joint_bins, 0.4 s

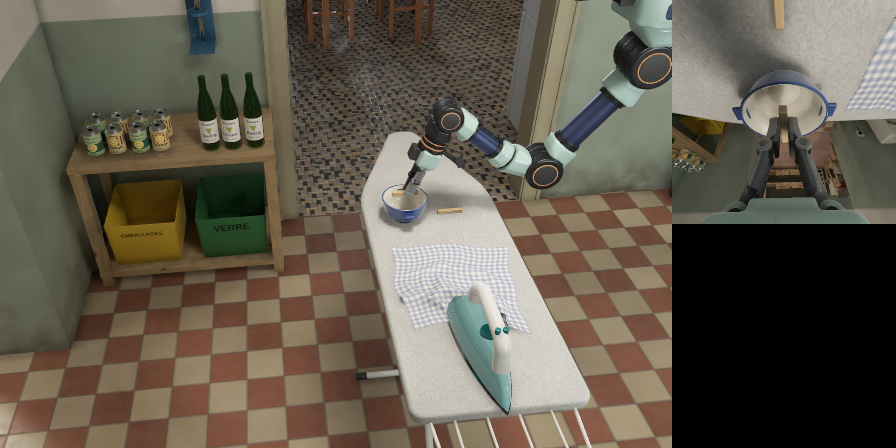R joints 10 28 101 2 -107 -3, 536 -91 973, 37 -4 -93, 11 99 0, 9. Torso joints 604. Base. Camera 1014 1285 1985, -15 -77 -62, -98 21 -2

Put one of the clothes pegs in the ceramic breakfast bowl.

128 117 114 128 152 127 1 128 128 128 128
